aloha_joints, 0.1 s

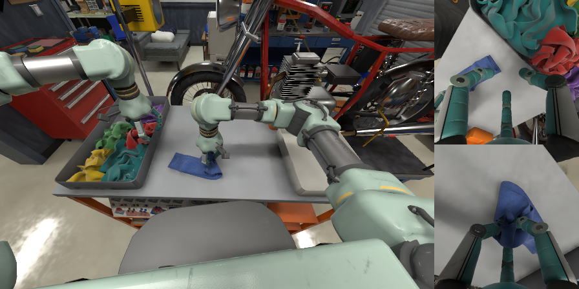R joints 79 17 -83 106 121 -118 38, 436 -20 941, -1 0 -100, 0 100 0, 6, tips 0 -6 146, 11 7 145, -10 9 145. L joints 108 38 -105 99 135 -102 -24, 506 198 1047, 0 0 -100, 41 91 0, 50, tips 0 33 147, 28 -17 146, -28 -16 147. Torso joints 392. Base. Head -7 50. Camera 104 -8 1423, 64 -7 -77, -11 -99 0
[1.891, 0.666, -1.829, 1.735, 2.360, -1.778, -0.410, 0.35, 0.000, 0.033, 0.147, 0.028, -0.017, 0.146, -0.028, -0.016, 0.147, 1.384, 0.302, -1.451, 1.853, 2.116, -2.066, 0.661, 0.04, 0.000, -0.006, 0.146, 0.011, 0.007, 0.145, -0.010, 0.009, 0.145, 0.392, 0.000, 0.000, 0.000, -0.115, 0.868]

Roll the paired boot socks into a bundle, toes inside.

[1.891, 0.666, -1.829, 1.735, 2.360, -1.778, -0.410, 0.35, 0.000, 0.034, 0.146, 0.028, -0.017, 0.146, -0.028, -0.016, 0.147, 1.347, 0.257, -1.474, 1.820, 2.051, -2.038, 0.712, 0.24, 0.000, 0.024, 0.123, -0.022, -0.012, 0.115, 0.022, -0.013, 0.115, 0.392, 0.000, 0.000, 0.000, -0.115, 0.868]
